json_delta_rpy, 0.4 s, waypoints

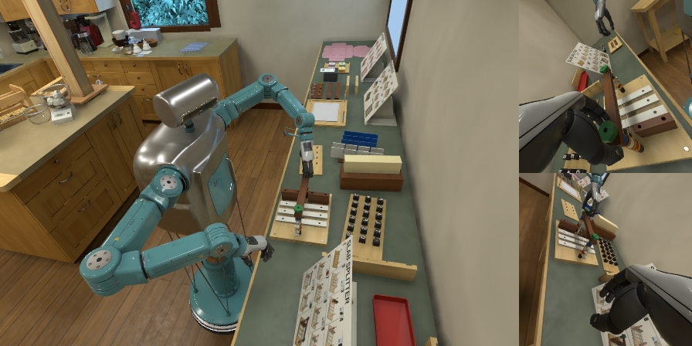R 358 -309 1075, 0 0 -100, 71 70 1, 33, tips 15 23 124, 22 70 125, 4 71 125. L 443 206 1038, -2 1 -100, -36 93 1, 50, tips 15 -14 124, 21 -79 125, 4 -79 125. Base. Camera 582 -832 1893, -25 73 -63, 96 25 -9

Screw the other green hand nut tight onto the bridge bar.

{"right": {"position": {"x": 0.6, "y": 0.3, "z": -0.4}, "rotation": {"roll": -0.3, "pitch": 0.2, "yaw": -0.1}, "grip": 0.33, "thumb": {"thumb_x": -0.2, "thumb_y": 0.2, "thumb_z": -0.4}, "index": {"index_x": 0.1, "index_y": -0.8, "index_z": 0.5}, "middle": {"middle_x": -0.2, "middle_y": 0.0, "middle_z": -0.5}}, "left": {"position": {"x": -0.2, "y": -1.2, "z": 0.4}, "rotation": {"roll": 0.2, "pitch": 0.0, "yaw": 30.8}, "thumb": {"thumb_x": 0.1, "thumb_y": 0.6, "thumb_z": 0.0}, "index": {"index_x": 0.0, "index_y": -0.2, "index_z": 0.0}, "middle": {"middle_x": 0.0, "middle_y": 0.2, "middle_z": 0.0}}, "base": {"forward": 0.1, "left": -0.1, "turn_left": 0.0}}
